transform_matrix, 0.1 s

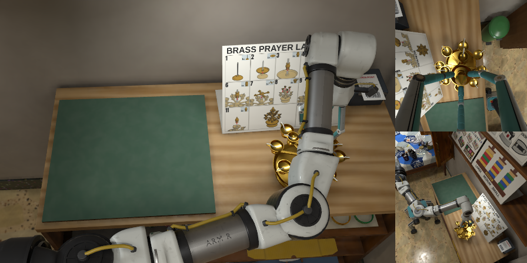R 434 -752 257, 0 0 -100, -78 62 0, 39, tips 0 -26 199, 23 13 200, -23 13 199. Base. Camera -172 -360 1183, 55 -6 -83, -7 -100 3
matrix: -0.622 -0.783 -0.005 0.434 -0.783 0.622 0.000 -0.752 0.003 0.004 -1.000 0.257; gripper: 0.039; thumb: 0.000 -0.026 0.199; index: 0.023 0.013 0.200; middle: -0.023 0.013 0.199
base: 0.000 0.000 0.000

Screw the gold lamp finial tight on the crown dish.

matrix: -0.618 -0.786 -0.004 0.434 -0.786 0.618 0.000 -0.752 0.003 0.003 -1.000 0.257; gripper: 0.029; thumb: 0.000 -0.019 0.199; index: 0.018 0.010 0.199; middle: -0.017 0.009 0.199
